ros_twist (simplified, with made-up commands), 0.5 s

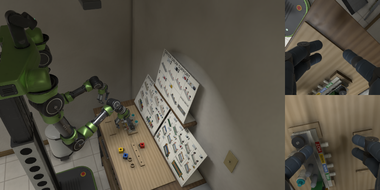R 513 -22 110, -3 0 -100, -99 11 3, 61, tips 0 -40 145, 12 39 146, -12 39 146. L 446 279 126, -1 -1 -100, 83 56 -1, 33, tips 0 25 145, 12 -24 147, -12 -24 147. Base. Camera 172 -1090 1353, 31 70 -65, 92 -38 4

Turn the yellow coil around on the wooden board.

right_twist: {linear: {x: -0.092, y: -0.198, z: -0.038}, angular: {x: 0.01, y: 0.01, z: -0.12}}
right_gripper: {position: 0.062}
right_thumb: {thumb_x: 0.000, thumb_y: 0.000, thumb_z: 0.000}
right_index: {index_x: 0.000, index_y: 0.000, index_z: 0.000}
right_middle: {middle_x: 0.000, middle_y: 0.000, middle_z: 0.000}
left_twist: {linear: {x: 0.000, y: -0.001, z: 0.000}, angular: {x: 0.00, y: 0.00, z: 0.00}}
left_gripper: {position: 0.033}
left_thumb: {thumb_x: 0.000, thumb_y: 0.000, thumb_z: 0.000}
left_index: {index_x: 0.000, index_y: 0.000, index_z: 0.000}
left_middle: {middle_x: 0.000, middle_y: 0.000, middle_z: 0.000}
cmd_vel: {linear: {x: 0.000, y: 0.000}, angular: {z: 0.000}}
